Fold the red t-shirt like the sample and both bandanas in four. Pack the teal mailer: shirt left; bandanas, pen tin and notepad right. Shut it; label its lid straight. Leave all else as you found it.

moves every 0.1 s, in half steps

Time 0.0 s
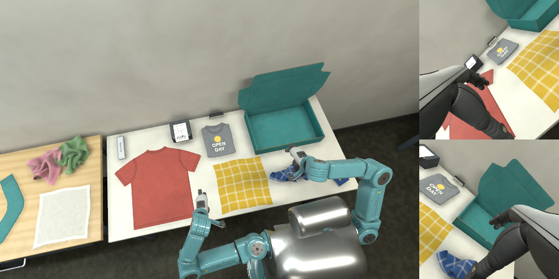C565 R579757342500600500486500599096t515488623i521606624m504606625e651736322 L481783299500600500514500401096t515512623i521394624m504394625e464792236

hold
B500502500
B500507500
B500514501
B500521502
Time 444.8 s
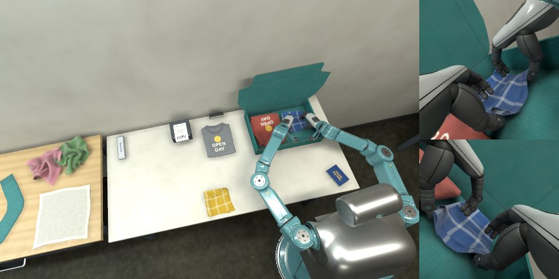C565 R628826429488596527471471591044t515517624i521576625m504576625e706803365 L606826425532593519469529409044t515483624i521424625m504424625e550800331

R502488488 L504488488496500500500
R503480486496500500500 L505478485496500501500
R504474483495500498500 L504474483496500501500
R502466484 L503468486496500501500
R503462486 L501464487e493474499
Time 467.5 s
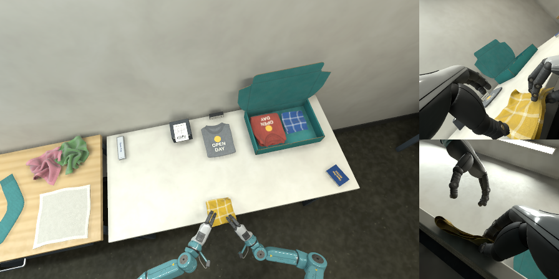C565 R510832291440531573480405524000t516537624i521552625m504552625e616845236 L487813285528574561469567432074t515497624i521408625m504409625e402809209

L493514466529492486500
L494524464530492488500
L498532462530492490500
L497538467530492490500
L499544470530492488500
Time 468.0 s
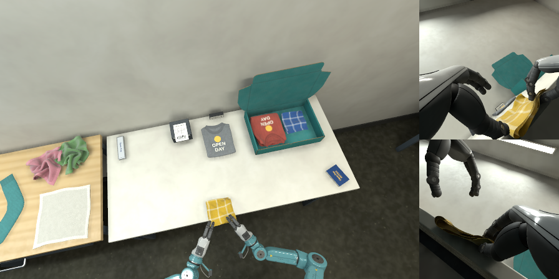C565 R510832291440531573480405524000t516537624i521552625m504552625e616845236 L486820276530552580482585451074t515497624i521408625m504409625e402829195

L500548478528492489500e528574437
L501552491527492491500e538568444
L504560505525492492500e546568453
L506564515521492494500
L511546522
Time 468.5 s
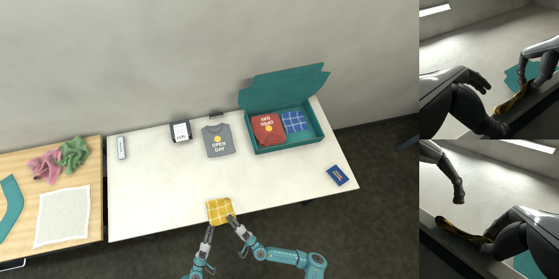C565 R510832291440531573480405524000t516537624i521552625m504552625e616845236 L487834276527532591492595469074t515497624i521408625m504409625e413847181

L510522526
L509508529
L507506527
L505504528
L503502529
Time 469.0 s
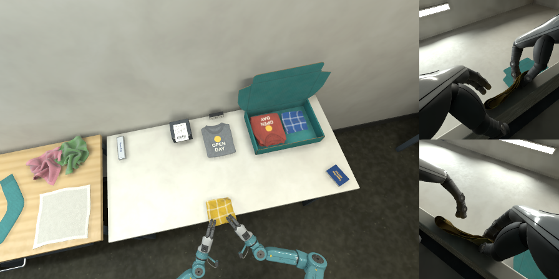C565 R510832291440531573480405524000t516537624i521552625m504552625e616845236 L489837284527531591492595470074t515497624i521408625m504409625e418851185

L502500532
L501498534
L500496532
L500494528
L500488515e499492518
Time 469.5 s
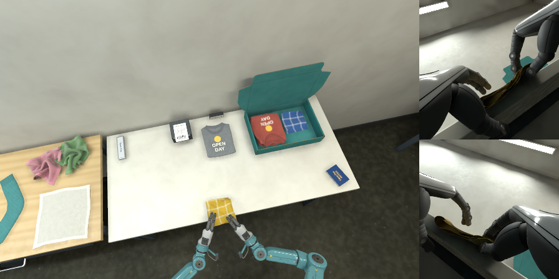C565 R510832291440531573480405524000t516537624i521552625m504552625e616845236 L489836292527531591492595470074t515497624i521408625m504409625e421851191

L501482502
L503478490
L503478486
L503474486
L502472488
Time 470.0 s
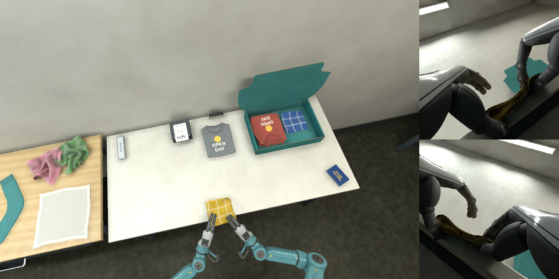C565 R510832291440531573480405524000t516537624i521552625m504552625e616845236 L490829289527531591491595470074t515497624i521408625m504409625e419849193

L500472496
L499474503
L500484504
L501494502
hold
hold
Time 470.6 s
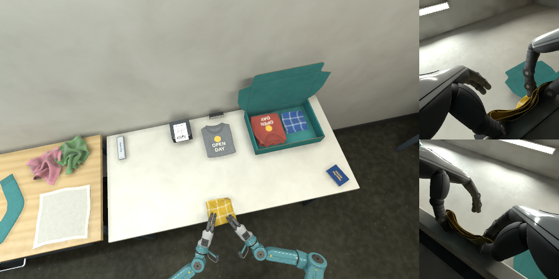C565 R510832291440531573480405524000t516537624i521552625m504552625e616845236 L490825289527531591491595470074t515497624i521408625m504409625e418847195

L499500498t500493500i500507500m500506500
Lt500487500i500513500m500511500
L499502498t500487500i500513500m500512500
L499504498t500488500i500513500m500512500
L499506498t500490500i500512500m500512500
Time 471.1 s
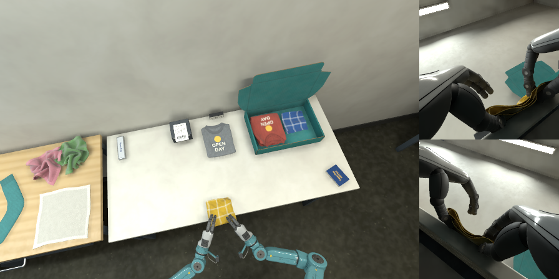C565 R510832291440531573480405524000t516537624i521552625m504552625e616845236 L490826289527531591491595470046t515484624i521424625m504423625e418847194

L497506499t500490500i500512500m500512500
L498506501t500491500i500511500m500512500
L500506500t500490500i500504500m500507500
L501506497t500491500i500505500m500505500
L499504498t500499500i500502500m500501500
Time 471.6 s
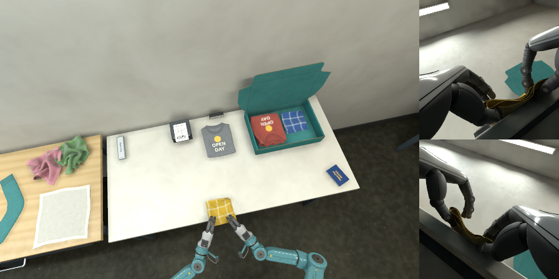C565 R510832291440531573480405524000t516537624i521552625m504552625e616845236 L489827288527531591492595470020t516471624i521436625m504436625e418848193

L499504498t500490497i500510498m500505499
L499506498t500497500i500502500m500502500e497498499
L499506498t500491498i500504499m500503499e497498499
L499506498t500503501i500497501m500500501e499500498
L499506498t500499500i500501500m500501500
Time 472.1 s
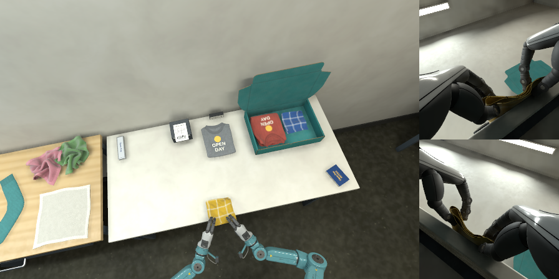C565 R510832291440531573480405524000t516537624i521552625m504552625e616845236 L489829288527531591492595470011t516466623i521440625m504439625e417848192

L499506498t501493498i500506498m500503499
L499504498t500501501i500499501m500499500
L499506498i500497501
L499506498
L499506498
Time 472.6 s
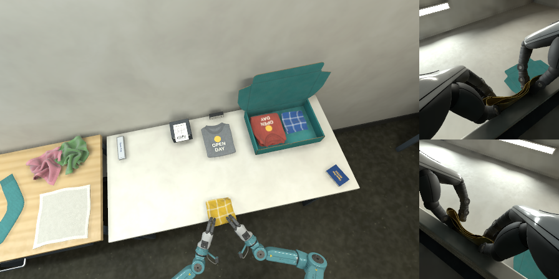C565 R510832291440531573480405524000t516537624i521552625m504552625e616845236 L489830287527531591492595470012t516466624i521439625m504439625e418849191

L499506498
L500506500t499503500
L500506500
Lt499502500
hold
Lt500499500
Lt500497500i500503500m500503500
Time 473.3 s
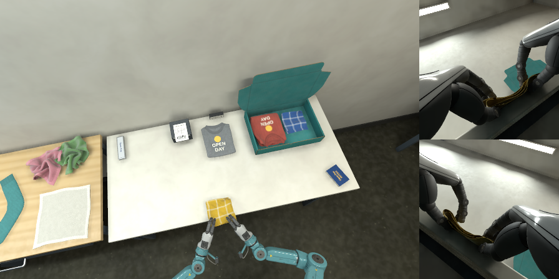C565 R510832291440531573480405524000t516537624i521552625m504552625e616845236 L489831287527531591491595470015t515468624i521439625m504438625e418849190

Lt500495500i500505500m500505500
Li500506500
Lt500495500i500506500m500505500
Lt500495500i500506500m500505500
Lt500495500i500506500m500505500
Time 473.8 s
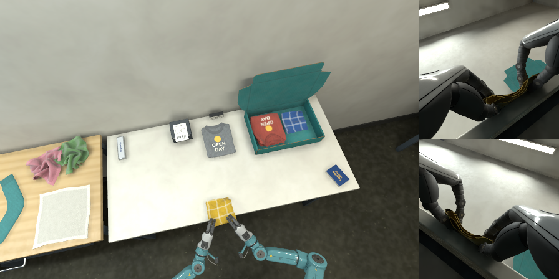C565 R510832291440531573480405524000t516537624i521552625m504552625e616845236 L489831287527531591491595470003t515464625i521447626m504446625e418849190

Lt500494500i500507499m500505500
Lt500493499m500505500
Lt500492499m500506499
Lt500492497i500505498m500502498
Lt500488496i499509497m500503497
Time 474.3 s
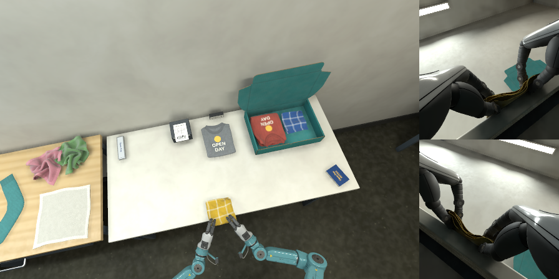C565 R510832291440531573480405524000t516537624i521552625m504552625e616845236 L489831287527531591491595470000t516463626i522448626m504448626e418849190

Lt500485495i499511496m500504497
hold
L500502500
L500504500
L500504500
L500504500t500488496i498508497m501504498
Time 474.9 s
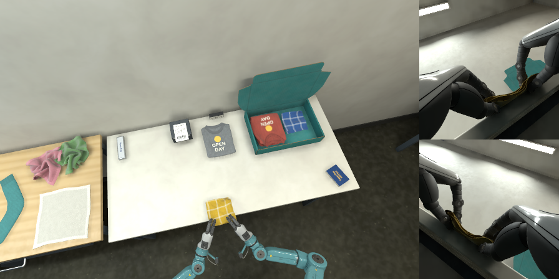C565 R510832291440531573480405524000t516537624i521552625m504552625e616845236 L489831287527531591492595470000t516463626i522449626m504448626e418849190

L500504500t500490498i498506498m501503499
L499504498
L499504498
Lt500490497m500504498
hold
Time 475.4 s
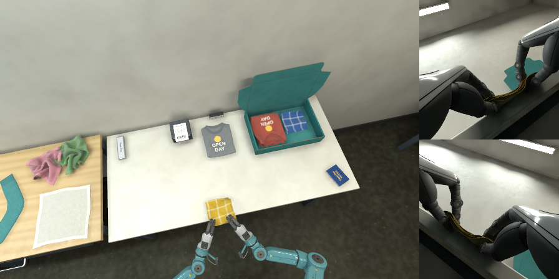C565 R510832291440531573480405524000t516537624i521552625m504552625e616845236 L489832287527531591491595470000t515463626i521448626m504447626e418849189

hold
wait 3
R500496500t501511496i499493497m500496498 L500496500t500489497i500508497
R500490500i499492497 L500490500
R500482500 L499484503
R500478500497502499500 L499478503498502501500
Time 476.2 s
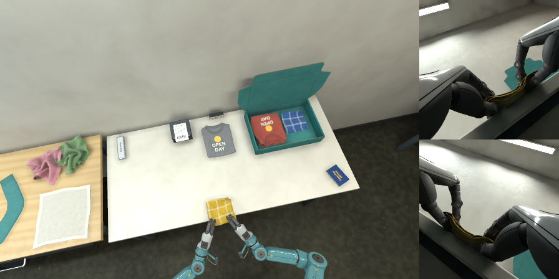C565 R510830291440532573480405524000t515537624i520552625m504551625e616844237 L489830287527532591491595470000t515463626i522449626m504448626e418849190

R498474501495502498500e499482518 L499474503494504500500
R499474503493502494500 L499474503492504501500
R499474503491504495500 L499472503490504502500
R497476503491504495500 L500476504490504502500
R497480503494502496500 L500480504492504501500
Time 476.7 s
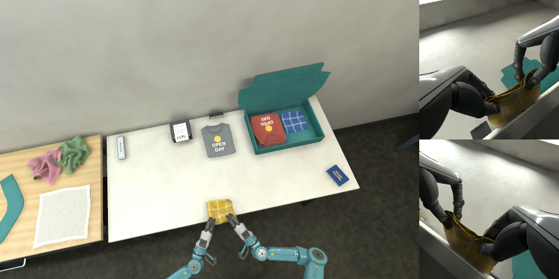C565 R510823292444539573477408531000t515537624i520552625m504551625e615840242 L489823288530539587489592463000t515463626i522449626m504448626e413842195

R499486503496502495500 L499486503494504500500
hold
hold
hold
L500498500
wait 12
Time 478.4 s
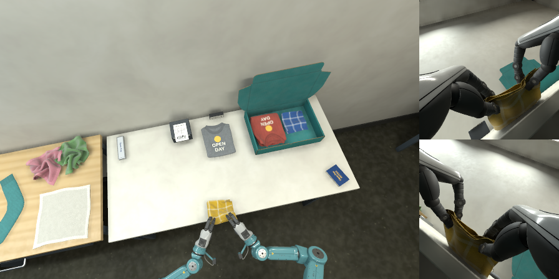C565 R510822292445541573475409533000t515537624i520552625m504551625e614838244 L489822288531541586489591461000t515463626i522449626m504448626e411840197

R500486504495502498500 L500488504496502501500
R497470510490506496500 L497472510490504502500
R496454512485510491500 L497456514482506503500
R495446515482512488500 L496446517475508503500
R494438517477512486500e463438558 L497438519474510504500e470398549
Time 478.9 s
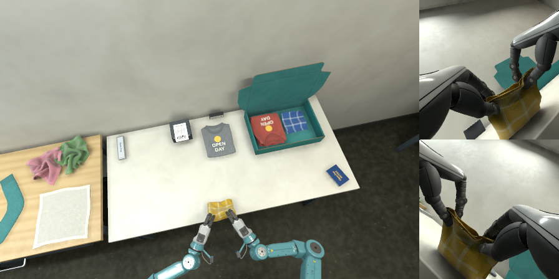C565 R509813295453553571472415545000t515537624i520552625m504551625e610832251 L488812291534553578484585449000t515463626i522449626m504448626e407828204

R496434517477510486500e459430560 L497434519473510502500t501487496i498508497m500504498e476394542
R498432516477510486500e458430551 L497432519473508502500t501486496i498509497m500505498
R496434517476508488500e457430543 L499432518472508505500t501485495i498510496
R495432515476508488500 L498432516474508504500t501484495i499511496
R497432514476508488500 L500430515473508502500t502483494i499512495m501505497
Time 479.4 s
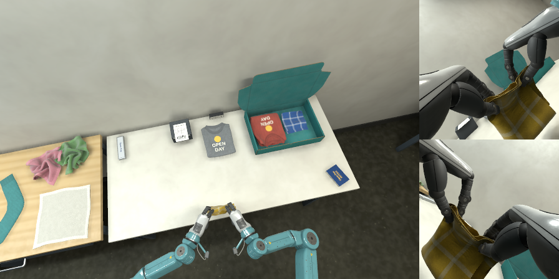C565 R508795299466572560468431565000t515537624i520552625m504551625e599813264 L488795295537571560477569432000t515463626i522449626m504449626e403801214

R499432513477508490500 L499432513473508502500
R499432513479508491500 L500432511475506502500
R500434511481508490500 L502434510477506501500m500505498
R499438509482508492500 L502438510479506502500
R500452506487508494500 L502450506486504502500
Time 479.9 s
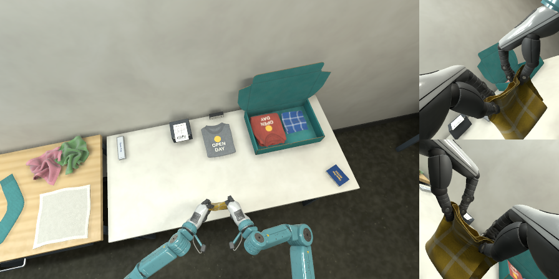C565 R508779302476585548468447578000t515537624i520552625m504551625e587796269 L488779298539583541472553420000t515463626i522449626m504449626e407783219

R501466504490506496500e483458500 L501464504489504500500
R501480502 L501482502494502500500t501486496i498509497m500504498
Lt501490497i498507498m500503499
hold
hold
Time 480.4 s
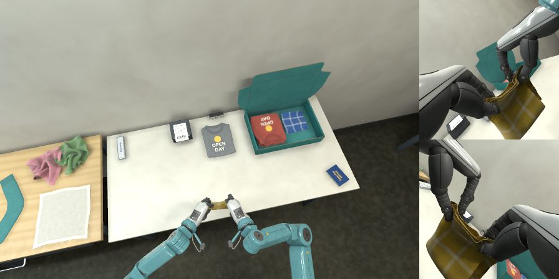C565 R509775302479587545468450581000t515537624i520552625m504551625e584790269 L488775298539584538471550418000t515463626i521450626m504449626e410779220

Lt501489497
hold
hold
hold
hold
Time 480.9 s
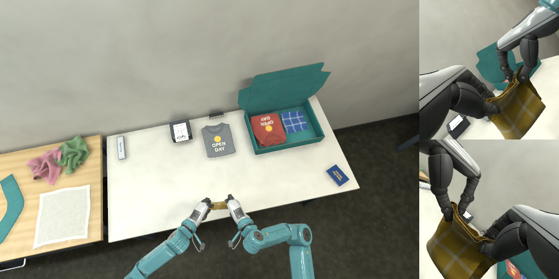C565 R509775302478587545468450581000t515537624i520552625m504551625e585790269 L488775298539584538471550419000t515464626i521450626m504450626e410779220

hold
hold
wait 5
B501498500
B503494500
B506488500
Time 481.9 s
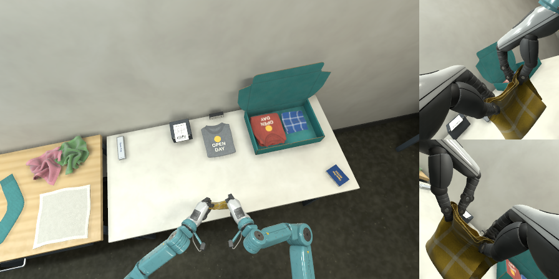C565 R509775302479587545468450581000t515537624i520552625m504551625e586790270 L489775298539584538471550419000t515464626i521450626m504450626e411779221

B509481500
B512475500
B515470500
B518465500
B520459501
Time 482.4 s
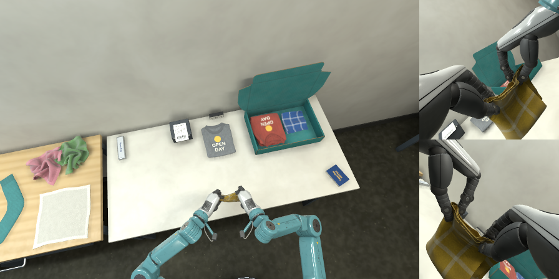C565 R522775313479587545468450581000t515537624i520552625m504551625e598790280 L502775309539584538471550419000t515464626i521450626m504450626e423779231

B522454501
B524450500
B526447500
B528444500
B529442500
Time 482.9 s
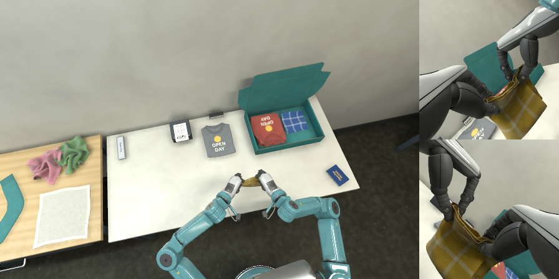C565 R547775332478587545468450581000t515537624i520552625m504551625e623790299 L527775328539584538471550418000t515464626i521450626m504450626e448779250

B530440501
B531438501
B531437500
B531437500
B531437501
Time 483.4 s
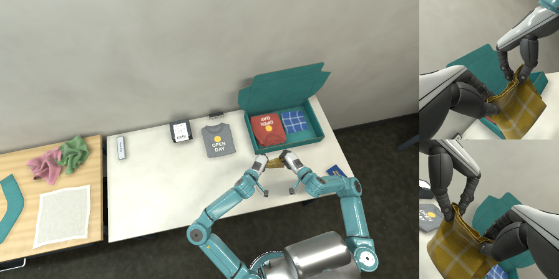C565 R578775356478587545468450581000t515537624i520552625m504551625e654790323 L557775352539584538471550418000t515464626i521450626m504450626e479779274

B530438501
B529441500
B528443500
B527446500
B525449500
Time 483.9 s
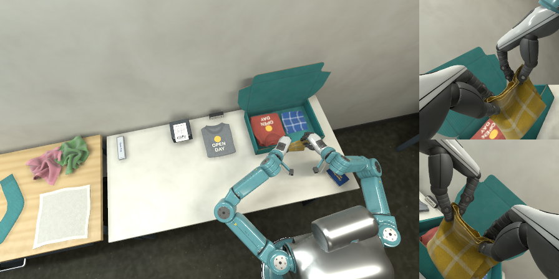C565 R606775378478587545468450581000t515537624i520552625m504551625e682790346 L586775374539584538471550418000t515464626i521450626m504450626e508779296

R500500500 B523454500
B521458501
B518463501
B516468500
B513474500
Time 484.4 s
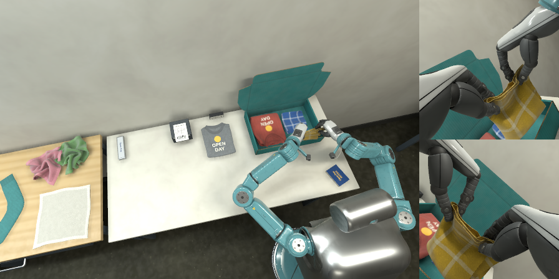C565 R626775394478587545468450581000t515537624i520552625m504551625e702790361 L606775390539584538471550418000t515464626i521450626m504450626e527779312

B510480500
B507486500
B504492500
hold
hold
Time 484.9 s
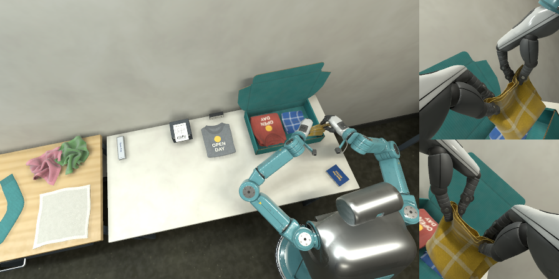C565 R632775399478587545468450581000t515537624i520552625m504551625e708790366 L612775395539584538471550418000t515464626i521450626m504450626e533779317

hold
hold
hold
L500500500
hold
hold
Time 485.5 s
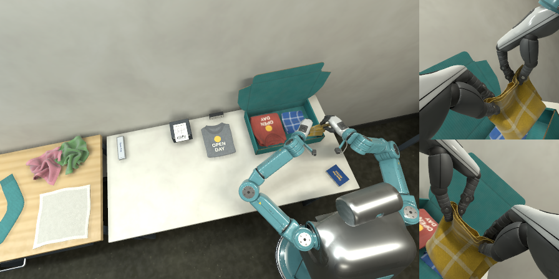C565 R632775399478587545468450581000t515537624i520552625m504551625e708790366 L611775394539584538471550418000t515464626i521450626m504450626e533779317

hold
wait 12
R497500510 L497500510
R495502524503500501500 L494502522502500499500
R493504537 L491504536504500499500
R490506545503500501500 L488504546504500499500
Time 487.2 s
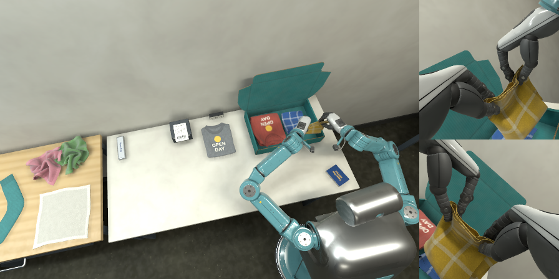C565 R630776404478586546468449580000t515537624i520552625m504551625e708791366 L610776400539583539472552419000t515464626i521450626m504450626e534780318

R488506550505500502500 L487508553504500499500t501488497i500507498
R489508554 L486510555506500498500t501487496i500508497
R489512554505502502500 L488510555t501485496i499508497m501503498
R489512554507502501500 L487512553504500499500t501485495i498510496
R489514552507500501500 L487512553506502498500t501484495m501504498
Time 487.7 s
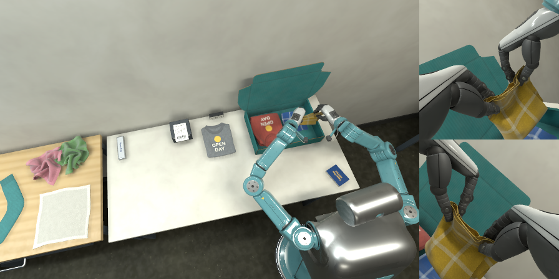C565 R627778419477584550470445578000t515537624i520552625m504551625e705793366 L607778415541581542472555421000t515462626i521449626m504449626e539783323

R489514552505500502500 L486514551506500498500t502483494i498512495e520508518
R489516552505500502500 L488516550506500500500e519506516
R491514551505500502500 L488514550506500500500m500505497
R491518551505500502500e493504499 L487518553506500498500
R491520551506500504500 L489520552506500498500
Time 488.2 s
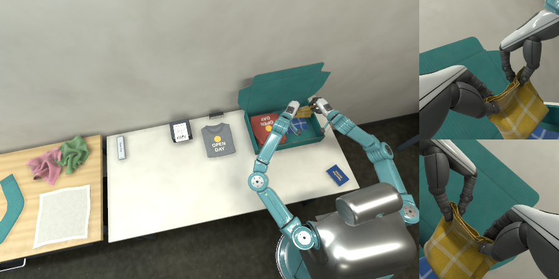C565 R624783433476581553471441576000t515537624i520552625m504551625e703795366 L604783429542578545472559424000t514462625i520448626m504449625e546786328

R491522551508500503500 L491524551506500498500
R491528551507500501500 L489526552506498498500
R491530551505500502500 L488528550506498498500m500505498
R490532545505500502500 L490530545508500499500
R493534542507500501500 L491534542508500499500
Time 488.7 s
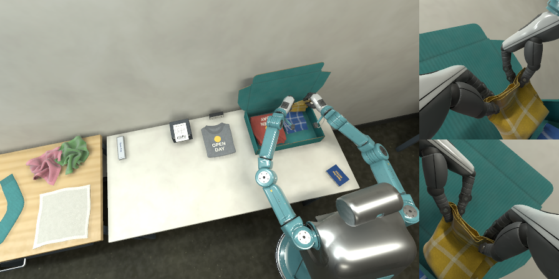C565 R621790446474578557471437572000t515537624i520552625m504551625e698798365 L601790442544575550473563427000t514462625i520448626m504449625e556791334

R493538537508500503500 L492536538506500498500t502485495i500511496m500504498
R496540532 L493540531506500498500t502484495i500512496
R495542526505500502500 L493542526t502488496i500509496m500503498
R495536519 L495538519504498499500t501490497i499507497m501502499
R498528512503500501500 L498528512m501503499
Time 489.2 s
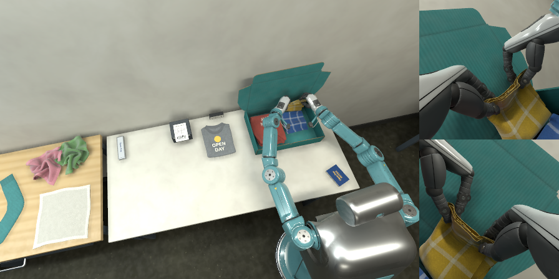C565 R620800453473575560473434570000t515537624i520552625m504551625e695803364 L600800449545572552475567430000t514464626i522451625m504449625e566795338

R500514504 L498516505
R501504502
hold
R500500500
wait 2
R502506499 L499504498
